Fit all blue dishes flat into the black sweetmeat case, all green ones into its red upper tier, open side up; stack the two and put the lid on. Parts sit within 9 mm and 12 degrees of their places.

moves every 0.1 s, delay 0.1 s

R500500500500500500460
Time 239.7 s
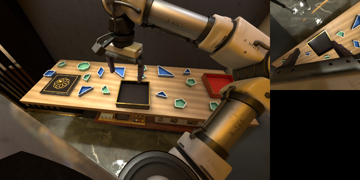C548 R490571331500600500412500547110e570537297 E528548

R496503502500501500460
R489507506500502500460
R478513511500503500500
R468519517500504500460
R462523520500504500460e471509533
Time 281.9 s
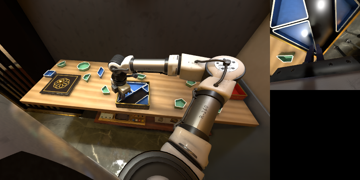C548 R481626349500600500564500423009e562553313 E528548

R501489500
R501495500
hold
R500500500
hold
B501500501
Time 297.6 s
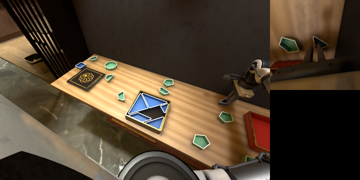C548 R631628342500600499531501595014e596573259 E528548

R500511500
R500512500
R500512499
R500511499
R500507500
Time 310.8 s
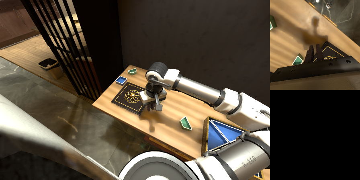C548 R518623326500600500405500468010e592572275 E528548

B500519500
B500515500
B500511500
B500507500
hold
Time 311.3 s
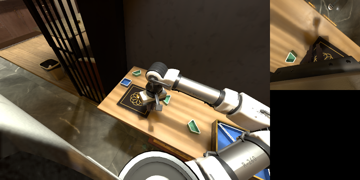C548 R519623326500600500405500468010e592572275 E528548

hold
hold
hold
hold
E495501
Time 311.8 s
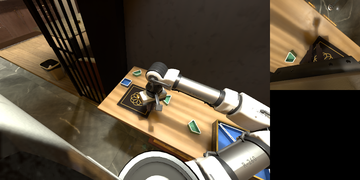C548 R518623326500600500405500468010e592572275 E528548

E474505
E442510
E411515
E395518
E397518
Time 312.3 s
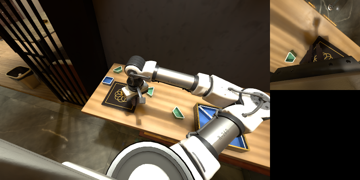C551 R488622328500600500420500440010e574571302 E510551

E420514
hold
hold
hold
hold
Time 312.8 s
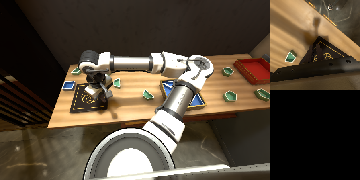C554 R461621322500600500440500420010e551570321 E494554

hold
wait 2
R492500504500503500512
R482501509500507500500
R470502514500511500500
R461502518500515500500
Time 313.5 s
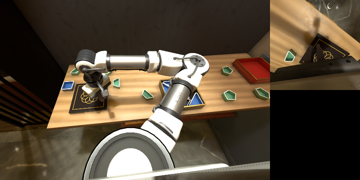C554 R456621325500600500434500425022e544569326 E494554

R456501521500517500500
R455501523500518500500
R453500524501518500500
R452501524501518501500
R452501523500518501500
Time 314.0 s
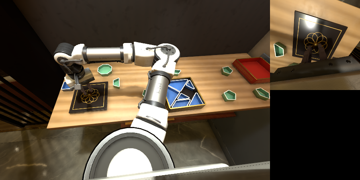C554 R431621337501600500414501450022e519566336 E494554

R452501522500518501500
R453502522501518500500
R455504522501517500500
R460505519501515501500
R468506515501512501500
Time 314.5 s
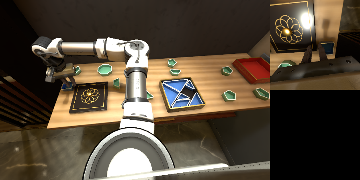C554 R406623349501600499402501480022e494566339 E494554

R479507510501508500500
R488507506500505500500
R495505503
hold
hold
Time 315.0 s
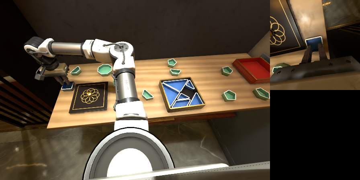C554 R398626353501600499400501491022e487568338 E494554

hold
hold
R501504501
R501508502
R500512501
R499512500
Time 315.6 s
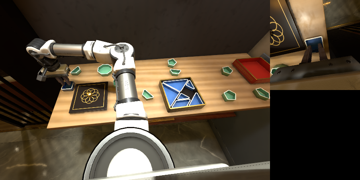C554 R398629353500600500400500491022e487569338 E494554

R499511500
R500510500
R501507500
R501504500500500500515
hold
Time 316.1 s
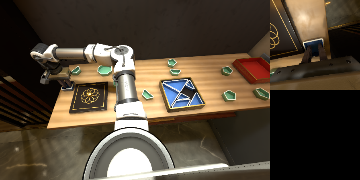C554 R398633353500600500400500491022e487572338 E494554

hold
hold
hold
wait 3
R500491500
R502479500
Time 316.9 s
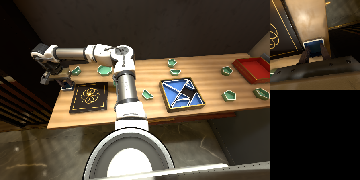C554 R398633353500600500400500491034e487571338 E494554

R509467500500501500500
R518463499500502501500
R533472497500504500500e535488500
R546486496500506500500e546494499
R552495497500506500500e551499497
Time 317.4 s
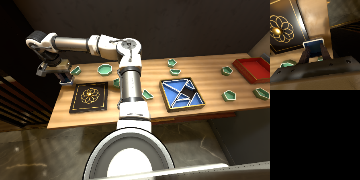C554 R409618352500600500400500496034e501564338 E494554

R554498497500506500500
R554500497499507499500
R553501497499507499500
R553502497499507500500
R554502496500506500500
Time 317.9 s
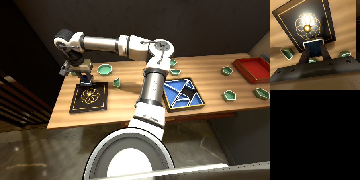C554 R438618351500600500400500508034e530564332 E494554

R554502495500506500500
R553502495499507500500
R553501495499507499500
R553499495500506499500
R553498494500506500500
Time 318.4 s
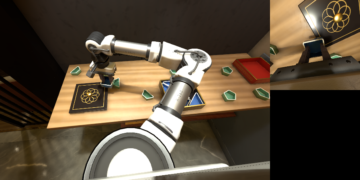C554 R467618348500600500402500520034e555565317 E494554

R553499494500506500500
R553499495499506499500
R553499496499507499500e533507460
R553500496500507500500e528507459
R554501496500506500500e526506457
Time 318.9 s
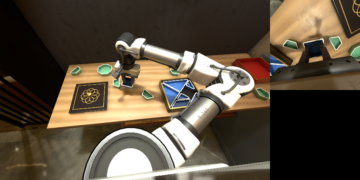C554 R496618345500600500405500532034e574568295 E494554

R554501497500506499500
R554500497500507499500
R555500497500507500500
R555499497500506500500
R554499496499506499500
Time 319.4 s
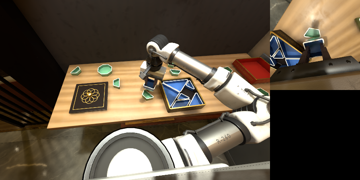C554 R526618343499600500410499543034e584570272 E494554

R553499496499507499500
R553499497500507500500
R553500497500506500500
R552501497500506499500
R550501497500506499500
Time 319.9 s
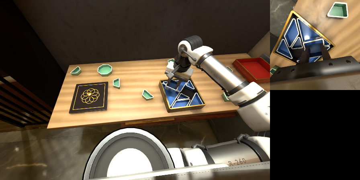C554 R555618342499600500416500553034e587571257 E494554

R544503497500505500500
R536505497500504500500
R524507498500503499500
R513507499500502499500
R505504500
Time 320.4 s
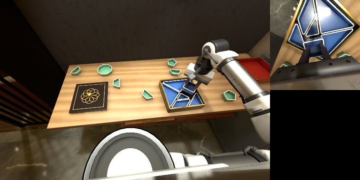C554 R574621340500600499420500560034e587572251 E494554

hold
hold
hold
R500500500
R499501499
R499503498
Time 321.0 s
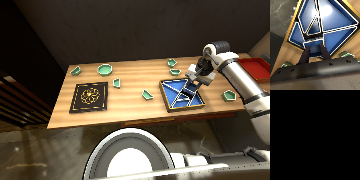C554 R574622340500600499420500560034e587572251 E494554

R499504499
R500505500
R500505500
R500505500
R499505499
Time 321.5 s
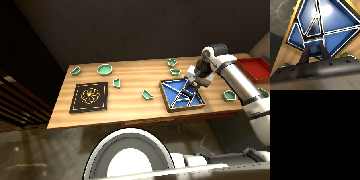C554 R574624340500600500420500560034e587574251 E494554

R499506499
R500506500
R500506500
R500505500
R500505500
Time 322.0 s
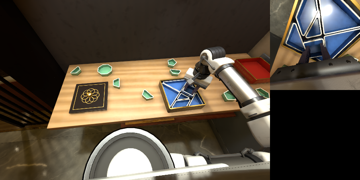C554 R574627339500600499420500560034e587575251 E494554

R500505500
R499506500
R499506500e500508499
R499505499e500508498
R500505500e500505499
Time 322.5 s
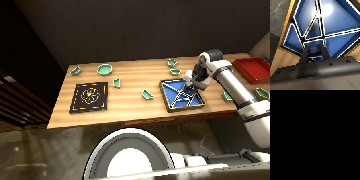C554 R574630339500600500420500560034e587578250 E494554

R500504500e500501500
hold
hold
R500501500501500500490
R500501500501500500490
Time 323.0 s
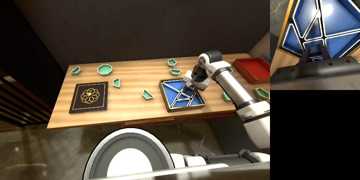C554 R574631339500600500420500560034e587578250 E494554

R500502500500500500490
hold
hold
hold
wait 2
R500495500500500500505
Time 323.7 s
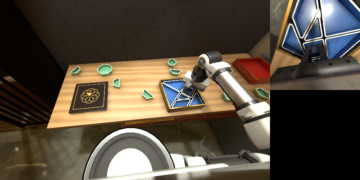C554 R574632339500600500420500560024e587578250 E494554

R500489500
R500482500500500500497
R496479501500500500485
R478482505
R459488510500499500500
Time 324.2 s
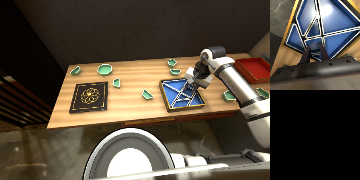C554 R572624340500600500420500561018e587574252 E494554

R449493513
R447497514500498500500
R448499514
R449500513500499501500
R449501513500498501500
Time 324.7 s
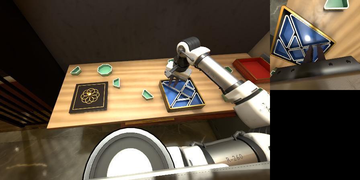C554 R545621347500600500419500558014e585571268 E494554

R449502514
R448502513500498500500
R447502512e483501542
R447500513500499500500
R447499515500498500500
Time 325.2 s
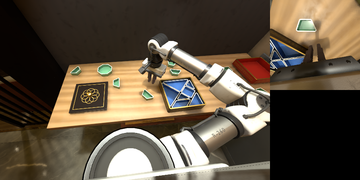C554 R516622354500600500417501556014e577571291 E494554

R447499516
R446500515501498501500
R447501513
R448501512500499500500
R449501513500498500500
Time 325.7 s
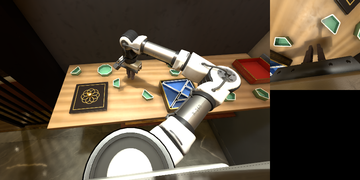C554 R487622362500600500416500554014e560569313 E494554

R449501514
R448500514
R447499515500498501500
R447500514e454504526
R448500513501498500500
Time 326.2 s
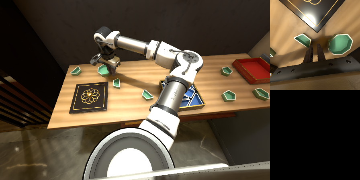C554 R459622369500600499414500551014e537569330 E494554

R448499513
R447498513501499500500
R446498513500498500500
R447499514
R449500514501498501500
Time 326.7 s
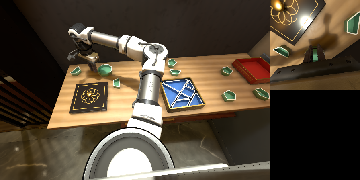C554 R430622376501600499413501548014e508568338 E494554

R451501512
R457503511
R465505509500499500500
R478508507
R489510504
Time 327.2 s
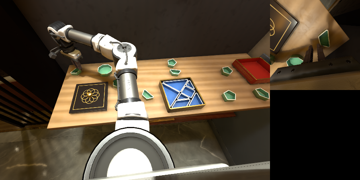C554 R407623382501600499412501547014e485569338 E494554

R496507502
hold
hold
hold
hold
R500504500
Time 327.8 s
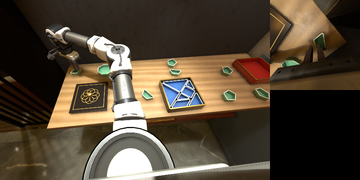C554 R405626383500600500411500547014e484570338 E494554

R500508501501499500500
R500512501
R500513500500500500500
R500512499
R500511500
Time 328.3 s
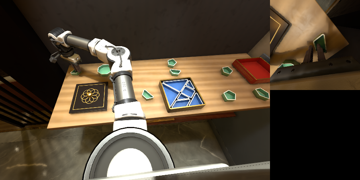C554 R405631383500600500411500546014e484573338 E494554

R500508500
R500504499
R500501499
hold
R500500500500500500485
hold
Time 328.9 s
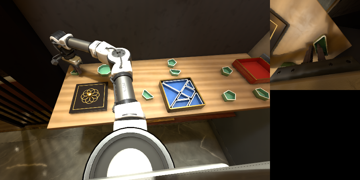C554 R405634383500600500411500546014e484574338 E494554

hold
hold
hold
hold
R500493500
R500485500
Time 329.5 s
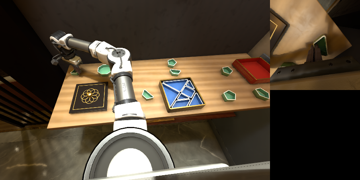C554 R405633383500600500411500546002e484573338 E494554

R501479500
R501477500
R500481500
R499487500
R499493500
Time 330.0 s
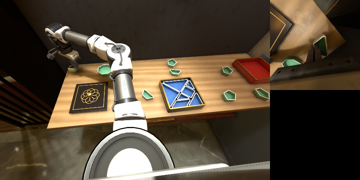C554 R405623383500600500411500546002e484568338 E494554

hold
hold
hold
B500499500
B500497500
B500493500
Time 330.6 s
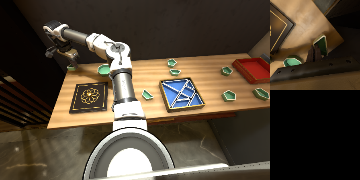C554 R405622383500600500411500546002e484568338 E494554

B500489500
B500486500
B500482500
B500479500
B500476500
